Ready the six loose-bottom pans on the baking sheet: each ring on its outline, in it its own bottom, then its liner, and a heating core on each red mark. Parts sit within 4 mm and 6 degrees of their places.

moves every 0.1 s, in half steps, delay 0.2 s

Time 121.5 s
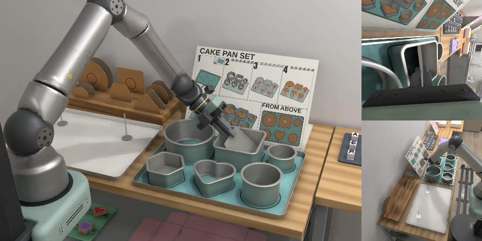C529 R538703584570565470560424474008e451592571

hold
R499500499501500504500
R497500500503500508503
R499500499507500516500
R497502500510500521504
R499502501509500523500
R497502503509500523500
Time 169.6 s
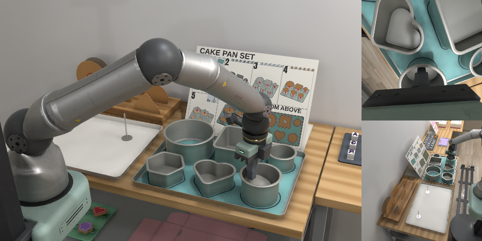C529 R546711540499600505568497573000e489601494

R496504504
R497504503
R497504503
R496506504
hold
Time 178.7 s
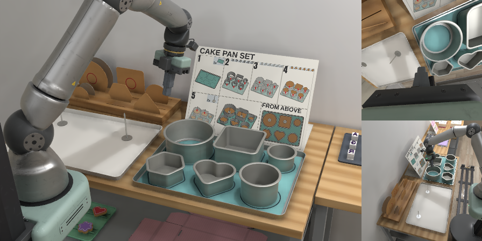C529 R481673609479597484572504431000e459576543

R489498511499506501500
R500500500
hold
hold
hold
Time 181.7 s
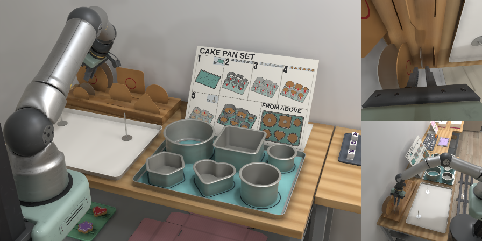C529 R408699692457587525455504411018e432612593

R500526500
R501524499
R500518500
R499508501
hold
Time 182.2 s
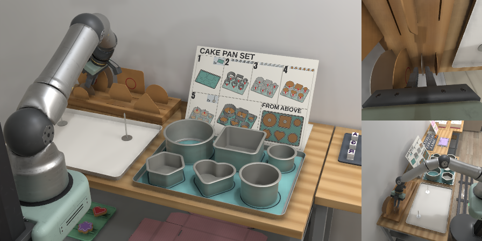C529 R408706693457587525455504411018e432616594

R500500500
hold
hold
R500500500500502500494
R499500499500502500482
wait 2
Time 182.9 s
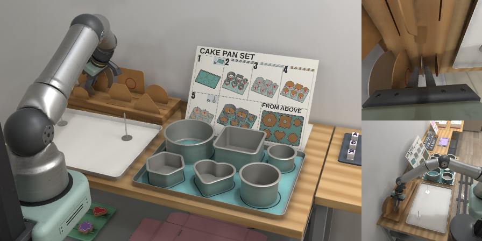C529 R408706692458587526454504411002e432616594

R501500501
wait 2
R501490501
R501480501
R501474501
R499472501
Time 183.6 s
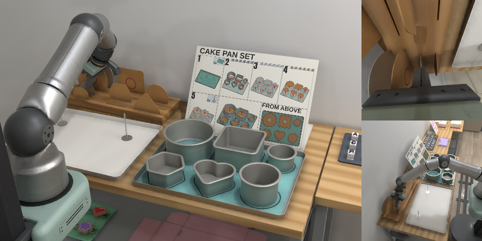C529 R408703692458587525454504411001e432615594

R500470500
R501466499
R503456497
R501446496
R504440490
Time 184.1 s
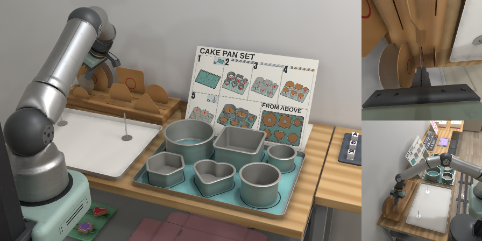C529 R408693692458587526454504411001e431609592

R510442484499502501500
R522454469496506501500
R537466452494512500500
R548474438493516501500
R553478429492518503500e527440445
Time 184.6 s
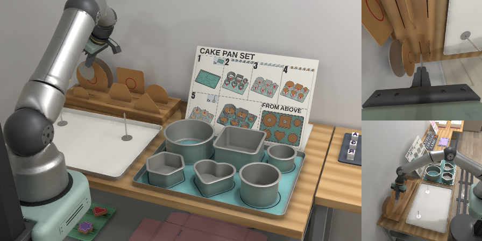C529 R413681685459587526450502414001e433597584

R560482425490520501500
R563484422490520501500
R562484420490520501500
R562482420490520501500
R560484422490522501500
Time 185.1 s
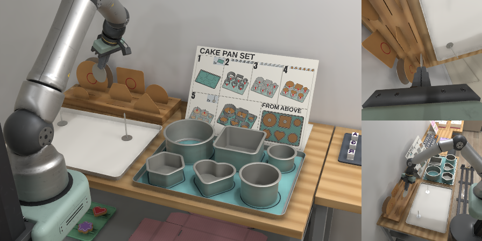C529 R431675662463589527433494426001e439581568

R563488425490522501500
R569488428492522503500e514474449
R573490429492522506500
R573494432490524507500
R570498435490526507500
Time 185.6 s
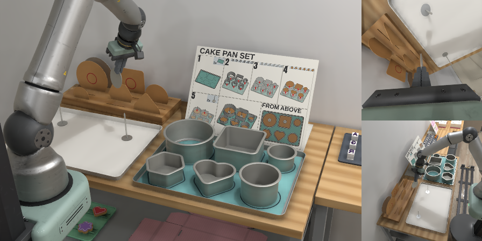C529 R450672641466590527418486444001e441572553

R576502435492526509500
R580504436492528509500
R582504440492528509500
R580504442492528509500
R580504444492528511500
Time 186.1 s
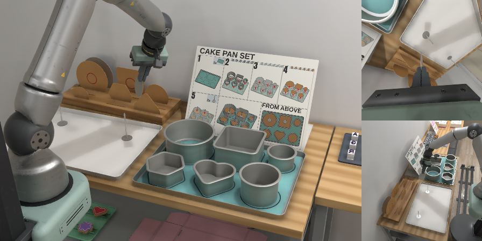C529 R470672625466589529409476466001e446569545

R573504452493526510500
R545504471496516504500e520506489
R514502491
hold
hold
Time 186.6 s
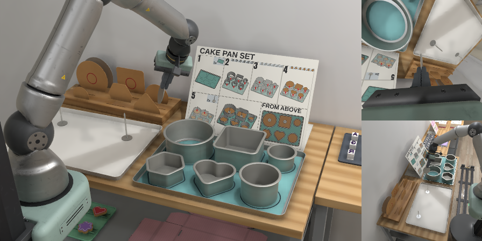C529 R484673614466589531406469485001e451571541

R500500500
R507500496499502501500
R537500477496512504500
R570502457494524509500
R586502447493528510500
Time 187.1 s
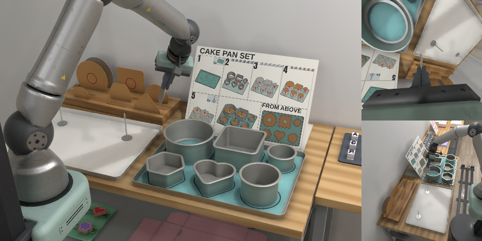C529 R490673611466589531406467491001e452571541

R583502447493528510500
R580502450493530510500
R582502449494530511500
R580506450496530513500
R578510450496532513500
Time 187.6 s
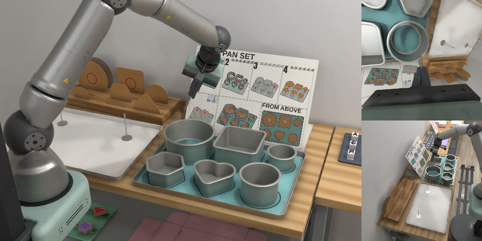C529 R511673598466587535411458517001e462576538

R573510454499534513500e544528479
R569510459501534513500
R568512463501532513500
R565514469501532513500
R563514470504532513500
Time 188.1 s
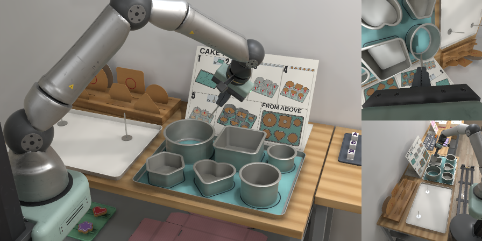C529 R533677585467583546429447546001e474585533

R562514469506532514500
R561516470504534513500
R561518473504534513500
R564518473506532511500
R564520473506532511500
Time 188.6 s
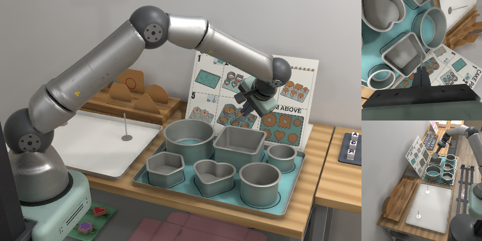C529 R550681577474577559454437562001e484595528

R559516474504530513500
R555512476504528513500
R551514480504524510500
R542518483504520507500
R535522484503516506500
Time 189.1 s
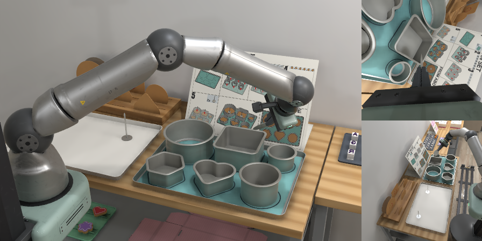C529 R564685571481572567477431568001e492607523

R531526486501512504500
R525532489
R521536493500502500500
R516530496
R510520496
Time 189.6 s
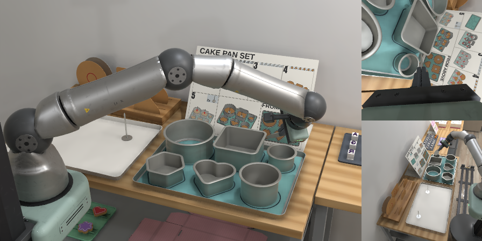C529 R573694568485570569486429569001e497619521

R506508497
hold
hold
R500500500
hold
hold
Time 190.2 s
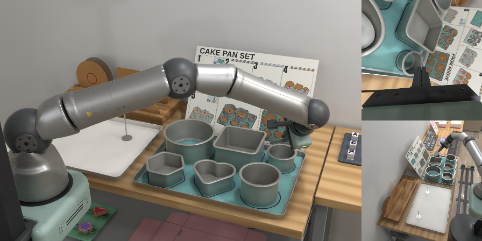C529 R574695567485570569486429569001e498622521

R504504501
R507510501
R504518501500502500500
R501522501
R500522500
R500522500
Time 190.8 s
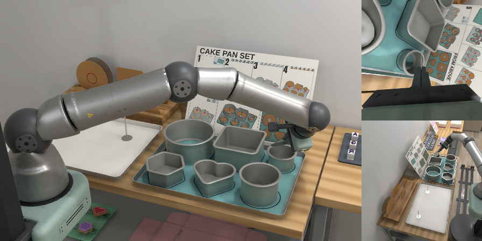C529 R575699567486571569486429569001e499625521

R500518500
R500516500
hold
hold
hold
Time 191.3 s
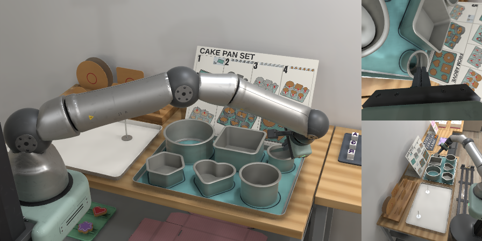C529 R575703567486570569486429569001e499628521

R500508497499498499500
R500514497
R500516500
R500516500
R501518501
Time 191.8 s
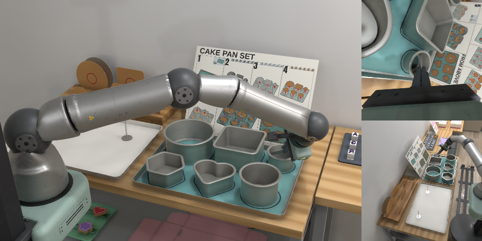C529 R575706567486571569485430569001e500629521

R501518501
R501514501
R500512500
hold
hold
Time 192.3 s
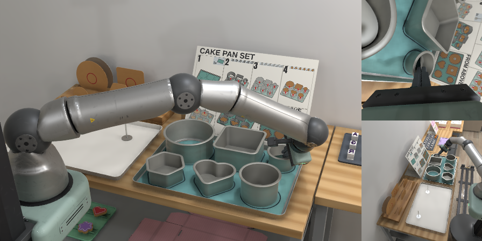C529 R575710567486571569485430569001e500633521

hold
R500502503
R499502504
R499502504
R499504504
hold
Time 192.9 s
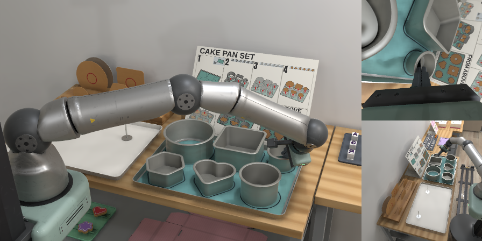C529 R575711568486571569485430569001e500633521

R500506503499500501500
hold
R500506503
hold
hold
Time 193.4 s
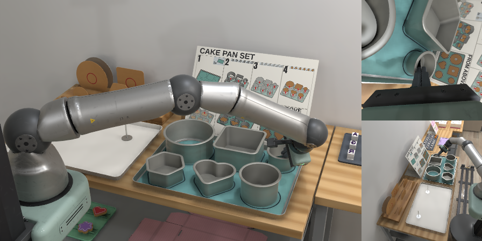C529 R575711568485571569485430570001e500633521

R500502503
R500502503500500500500
R500502503503500500500
R499502501504500501500
R499504501
R500504503
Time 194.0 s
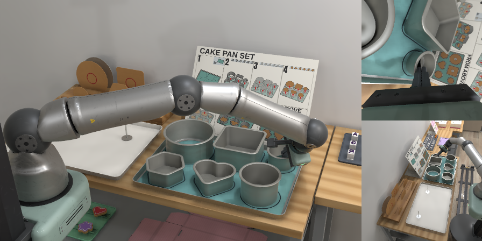C529 R575711569485570570486428568001e501634521

hold
R501502501500500500500
hold
R500502500
hold
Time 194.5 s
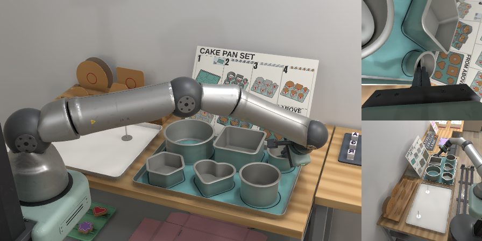C529 R575711569485569570486428568001e501635521

hold
hold
R500504500
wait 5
R499502501500500500514
R497500503500500500506
R499500501496500499500
R500500500490500499507
R500502500483500497500
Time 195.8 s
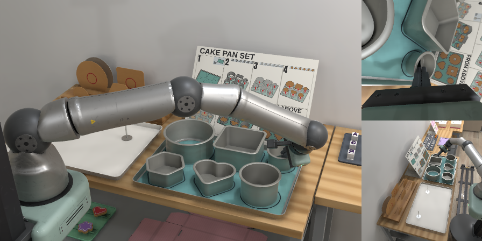C529 R575711569485569570486428568001e500633521

R499502499479500496500
R499502499475500494500
R500502500475500494503
R501502501476500496500
R501500499479500496500
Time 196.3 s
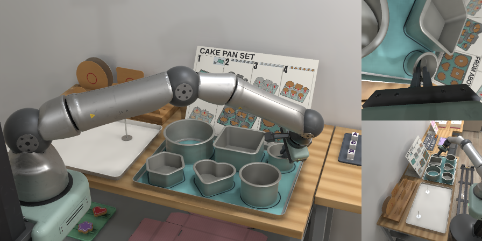C529 R575711569488583554483444581007e498628529

R503496497484500496500
R501490496490500499500
R500486492494500500500
R501480490499500499503
R501474490
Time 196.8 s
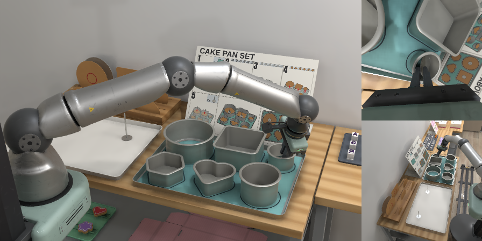C529 R575710568490590543482456588007e496625533

R504470490500500500503
R504474493
R504480496
R503490497
hold
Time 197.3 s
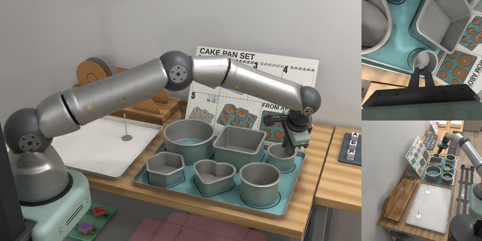C529 R576703566491590543482456588012e496622532

hold
hold
R496486501
R492470503
R484450504500498500500
